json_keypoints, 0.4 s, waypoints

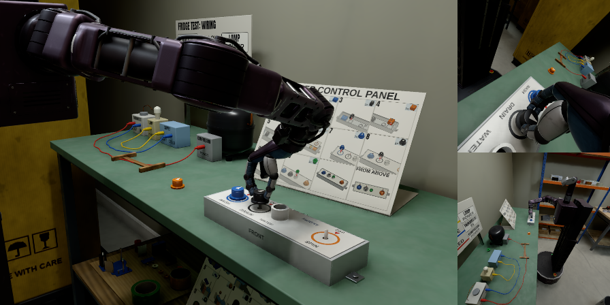R 382 -335 84, -10 -4 -99, -10 99 -3, 20, tips 12 23 104, 20 56 105, 5 56 105, -8 36 47, -18 35 43. Base. Camera -157 -904 380, 60 75 -26, 78 -62 0
{"arm": {"points": [393.2, -329.7, 203.3, 383.7, -354.7, 84.5, 379.7, -314.5, 83.3], "thumb": [12.5, 23.2, 104.0], "index": [19.6, 56.4, 105.2], "middle": [5.4, 56.1, 105.0], "ring": [-8.4, 36.1, 46.7], "little": [-18.3, 35.4, 42.8]}, "base": [0.0, 0.0, 0.000]}

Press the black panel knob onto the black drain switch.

{"arm": {"points": [392.1, -330.3, 197.9, 382.2, -348.1, 79.0, 379.9, -322.5, 78.1], "thumb": [14.1, 37.9, 99.7], "index": [18.4, 48.2, 103.0], "middle": [5.3, 49.3, 102.8], "ring": [-8.8, 34.8, 47.4], "little": [-18.0, 35.5, 43.0]}, "base": [-0.1, 0.0, 0.000]}
